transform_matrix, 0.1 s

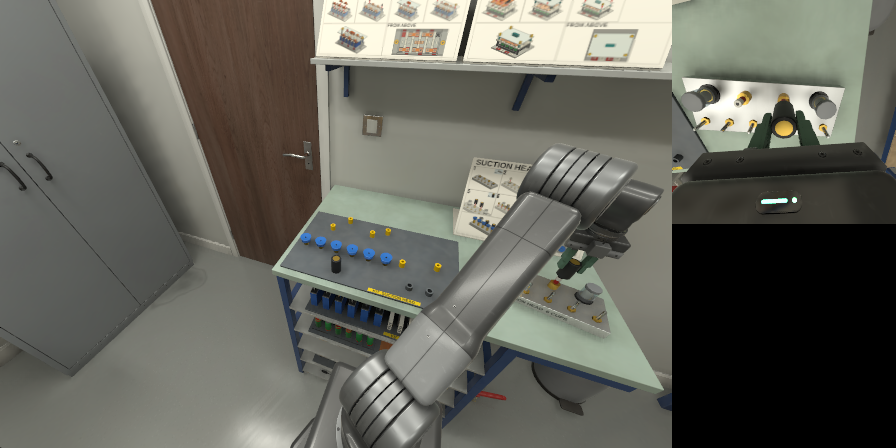R 583 -418 1006, 0 0 -100, -7 -100 0, 33. Base. Camera -88 29 1533, 73 28 -63, 36 -93 0
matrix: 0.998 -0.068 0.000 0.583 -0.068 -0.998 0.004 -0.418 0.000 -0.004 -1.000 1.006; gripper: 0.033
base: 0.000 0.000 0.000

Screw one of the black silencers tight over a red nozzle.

matrix: 0.998 -0.069 0.000 0.584 -0.069 -0.998 0.005 -0.418 0.000 -0.005 -1.000 1.002; gripper: 0.024
